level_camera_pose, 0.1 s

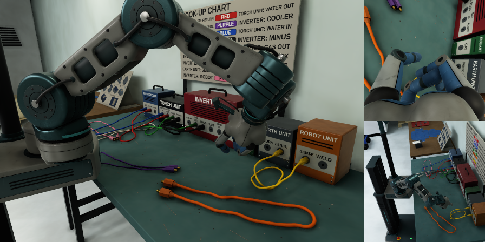R 147 273 637, -12 77 62, 98 -1 20, 26, tips 0 -22 158, -12 0 129, 0 23 158, 23 0 97. Base. Camera 391, -1 28 96, 100 2 0
R537568409488577562598499520026t500500500i500500500m500500500r500500500 B500500500

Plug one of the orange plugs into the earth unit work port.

R527569405471578555588500547026t500500499r500500502
